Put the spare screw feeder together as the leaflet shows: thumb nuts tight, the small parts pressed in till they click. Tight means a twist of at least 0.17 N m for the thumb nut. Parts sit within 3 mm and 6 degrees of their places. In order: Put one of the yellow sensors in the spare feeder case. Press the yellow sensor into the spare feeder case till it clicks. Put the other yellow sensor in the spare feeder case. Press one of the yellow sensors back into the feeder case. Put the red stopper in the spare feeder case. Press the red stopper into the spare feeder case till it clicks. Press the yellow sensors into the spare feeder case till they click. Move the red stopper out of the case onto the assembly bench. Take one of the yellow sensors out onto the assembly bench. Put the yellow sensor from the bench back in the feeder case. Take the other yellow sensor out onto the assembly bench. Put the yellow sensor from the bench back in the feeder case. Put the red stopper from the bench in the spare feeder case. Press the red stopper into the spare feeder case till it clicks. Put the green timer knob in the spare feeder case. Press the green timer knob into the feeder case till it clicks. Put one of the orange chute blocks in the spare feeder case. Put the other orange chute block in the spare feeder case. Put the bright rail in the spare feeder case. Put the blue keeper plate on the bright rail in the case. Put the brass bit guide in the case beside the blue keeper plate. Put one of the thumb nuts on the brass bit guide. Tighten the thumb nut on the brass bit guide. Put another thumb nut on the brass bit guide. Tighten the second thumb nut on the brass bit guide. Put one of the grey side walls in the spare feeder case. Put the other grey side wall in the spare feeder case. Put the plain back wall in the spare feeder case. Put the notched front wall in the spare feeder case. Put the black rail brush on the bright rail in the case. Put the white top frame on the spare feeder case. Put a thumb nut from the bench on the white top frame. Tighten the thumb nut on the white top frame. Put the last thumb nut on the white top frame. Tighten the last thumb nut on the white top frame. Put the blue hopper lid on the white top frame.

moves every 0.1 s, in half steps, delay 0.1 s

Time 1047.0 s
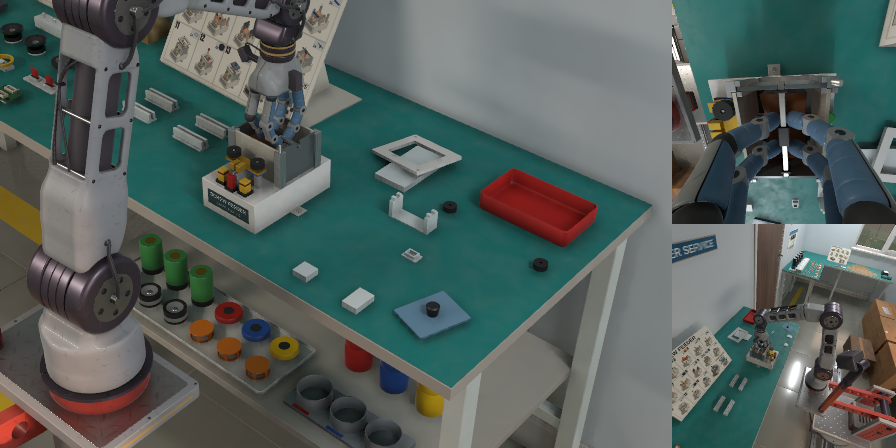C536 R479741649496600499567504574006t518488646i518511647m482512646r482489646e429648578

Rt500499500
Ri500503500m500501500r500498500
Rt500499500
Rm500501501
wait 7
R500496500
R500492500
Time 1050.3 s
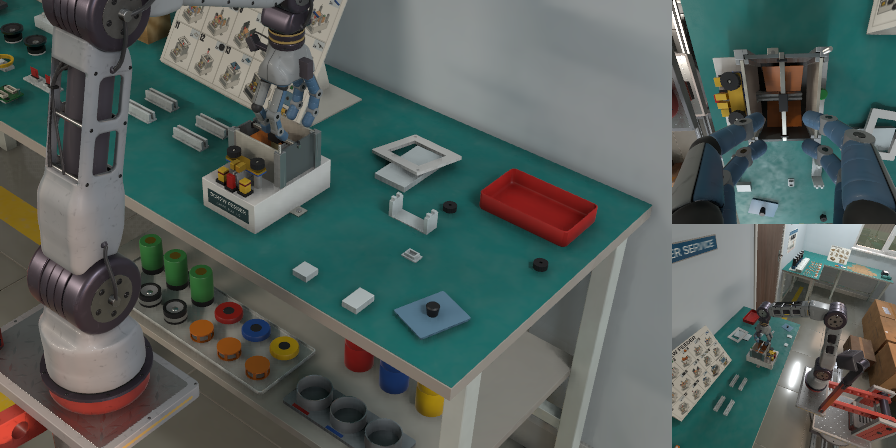C536 R486733644500600500566500576043t518470647i518529647m482529647r482471647e427646574

R507500495t500496500i500504500m500505500r500495500
R507500495t500499500i500502500m500502500r500498500
R504500496t500496500i500505500m500505500r500495500
R503500497t500493500i500507500m500507500r500493500
Rt500490500i500510500m500510500r500490500
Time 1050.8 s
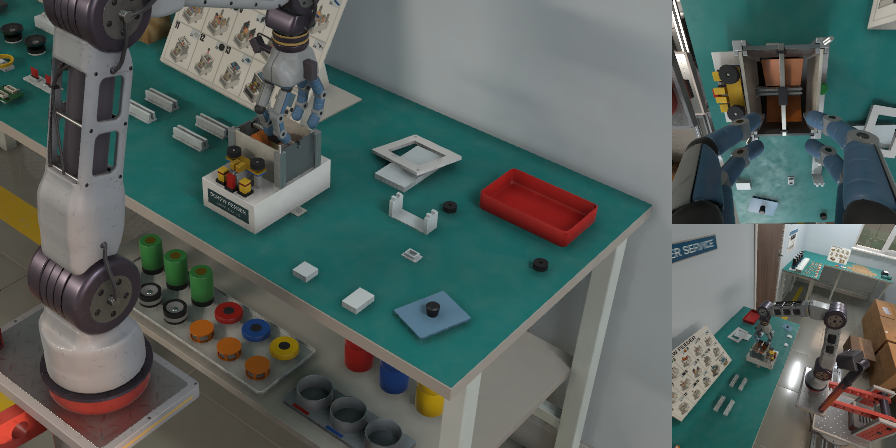C536 R487733643500600500566500576054t518465647i518535647m482535647r482465647e427646573

Rt500489500i500511500m500511500r500489500
Rt500489500i500512499m500512500r500488500
Rt500489500i500512499m500512500r500488500
Rt500489500i500512500m500512500r500484500
Rt500489500i500512500m500511500r500478499
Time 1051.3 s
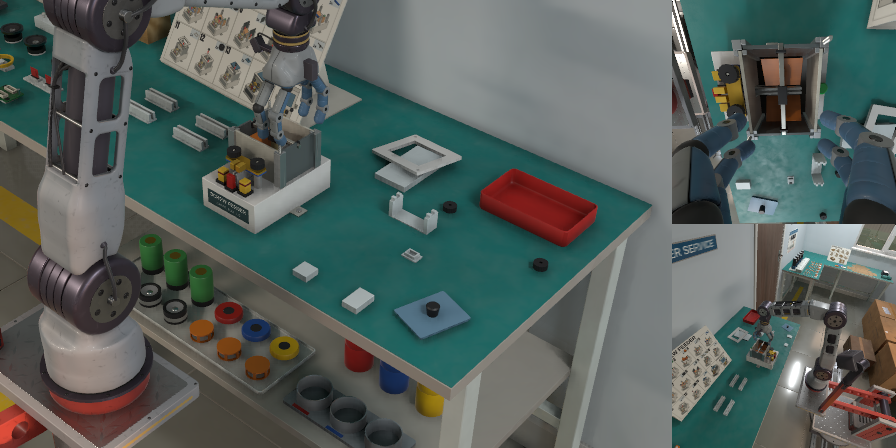C536 R487732643500600500565500576089t518447647i518552647m482552647r482456647e427646573

Rt500490500i500511500m500511500r500472498
Rr500469497
Rr500467495
Rr500464493
R495506493r500461490
Rr500458489
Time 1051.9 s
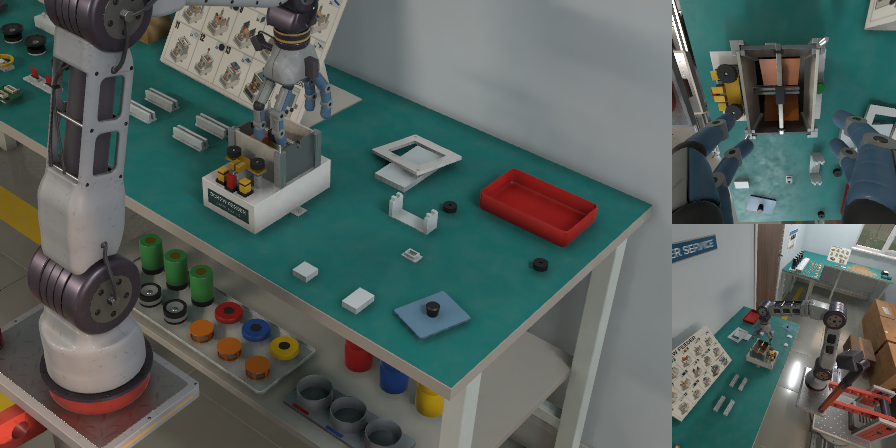C536 R488732644500600500565499576109t518437647i518563647m482563647r482453649e427647574

Rr500455487
Rr500453485
R494502492r500451483
R494492492t500501500i500498500m500498500r500451482
R500482497t500499500i500501500m500501500r500447479
R515472513501504499500i500501500m500500499r500501500
R536480529500506497500t500496500i500504500m500504500r500522511
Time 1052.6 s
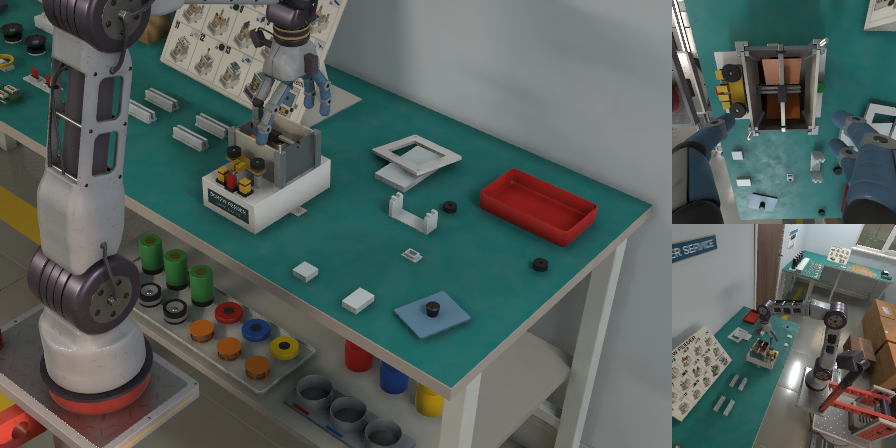C536 R488729644500600500566500575110t518437647i518563647m482563647r482406634e427647574

R556496542497506497500t500499500i500501500m500501500r500528513
R570510551497506497500t500497500i500504500m500504500r500515507
R572512551497508497500i500502500r500507503
R571512552498508496500t500495500i500505500m500505500r500499501
R573514554498508496500t500497500i500501500m500502500r500501500
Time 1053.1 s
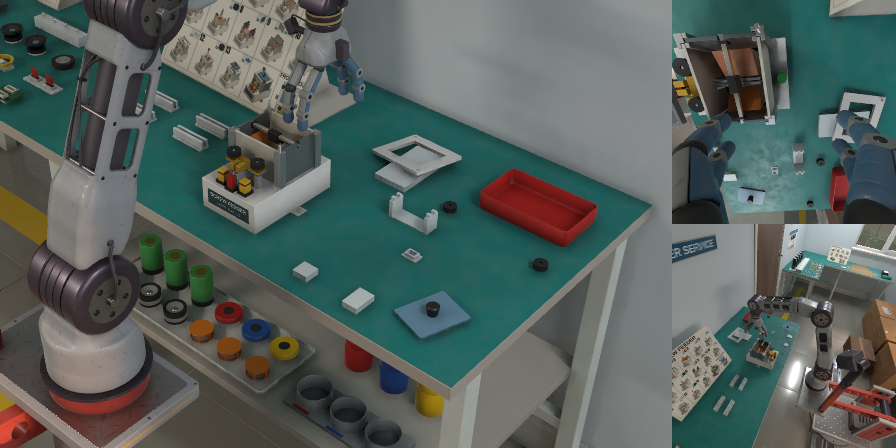C536 R504729655502600498570500571120t518432647i518568647m482568647r482432647e440652587

R570516554497508497500t500496500i500504500m500504500r500497500
R567522551497508497500r500497500
R563534550497506497500
R560544550497506497500
R558550552494506498500
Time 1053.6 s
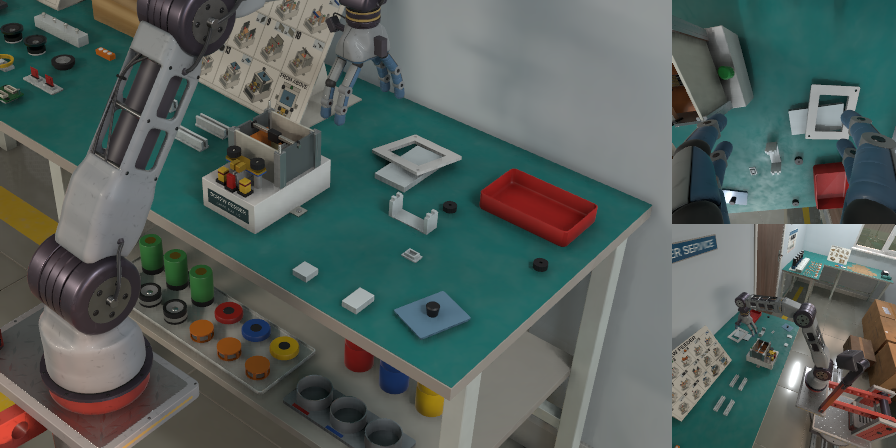C536 R521736668503600494575501567126t518428647i518572647m482572647r482428647e455664602

R557548550493506499500
R555550549493506499500
R555552546496506499500
R551550545496506499500
R548544540496506499500
